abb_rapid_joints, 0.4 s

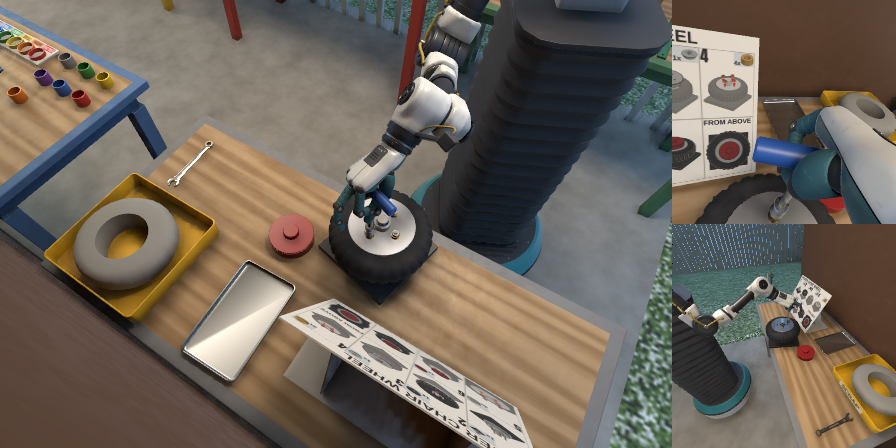R joints 15 23 95 -7 -70 68, 547 -432 218, 40 8 -91, 51 -85 15, 1, tips 20 59 113, 21 45 81, 4 106 126, -5 33 55, -22 37 53. Torso joints 462. Base. Camera 961 -440 887, -51 -7 -86, -13 99 -1
MoveAbsJ [15.4,22.8,95.3,-6.7,-69.5,67.6], vmax, fine, tool0;
g_MoveTo 1.4;
Set_thumb [20.0,59.2,113.3];
Set_index [20.6,45.4,81.3];
Set_middle [3.9,105.9,125.5];
Set_ring [-5.2,32.8,55.1];
Set_little [-22.1,36.5,53.2];
Set_torso [462.3];
Set_base [0.0,0.0,0.0];

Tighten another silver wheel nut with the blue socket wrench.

MoveAbsJ [15.2,23.5,96.4,-5.0,-69.9,66.4], vmax, fine, tool0;
g_MoveTo 0.0;
Set_thumb [22.6,75.9,101.9];
Set_index [19.5,41.7,81.7];
Set_middle [3.9,105.5,125.5];
Set_ring [-5.4,34.6,55.4];
Set_little [-20.6,36.5,52.2];
Set_base [0.1,0.0,0.0];
